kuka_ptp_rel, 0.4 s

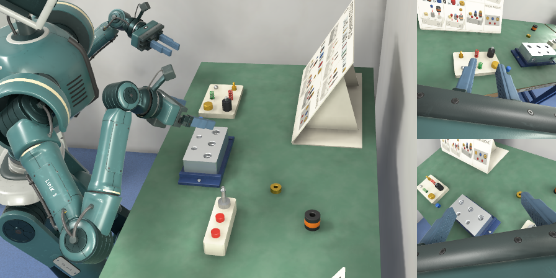R joints 37 51 -14 144 -118 84 29, 415 -164 1097, 69 45 -56, 55 -84 0, 110. L joints -30 31 52 135 -82 65 -39, 345 339 1024, 78 -54 -31, -57 -82 -1, 33. Torso joints 387. Base. Camera 460 -1263 1799, -1 82 -58, 100 -4 -8

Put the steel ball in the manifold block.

R: PTP_REL {A1 -7.24, A2 3.33, A3 1.17, A4 -2.95, A5 -10.17, A6 0.13, A7 5.68}
L: PTP_REL {A1 3.54, A2 5.25, A3 -13.33, A4 2.86, A5 -27.66, A6 -5.16, A7 25.20}
L: GRIP(29.0)
